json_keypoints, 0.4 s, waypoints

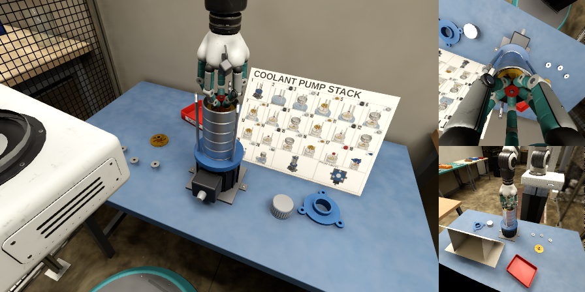R 460 -88 294, 0 0 -100, 41 91 0, 19, tips 0 -18 147, 17 -5 147, 10 14 147, -11 14 146, -17 -5 147. Base. Camera 34 -304 584, 66 33 -68, 48 -88 3
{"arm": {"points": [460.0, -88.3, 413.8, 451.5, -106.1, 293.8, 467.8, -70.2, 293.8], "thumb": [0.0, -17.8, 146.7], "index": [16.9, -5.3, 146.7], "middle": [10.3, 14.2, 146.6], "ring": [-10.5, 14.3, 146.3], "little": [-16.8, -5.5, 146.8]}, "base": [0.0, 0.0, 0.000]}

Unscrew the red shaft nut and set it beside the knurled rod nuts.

{"arm": {"points": [460.2, -88.0, 413.9, 464.8, -99.5, 293.9, 454.6, -76.9, 293.9], "thumb": [0.0, -6.9, 141.1], "index": [2.0, -1.0, 138.1], "middle": [0.7, 0.7, 137.8], "ring": [-1.7, 2.8, 137.7], "little": [-0.4, 0.0, 138.0]}, "base": [0.2, 0.5, 0.000]}
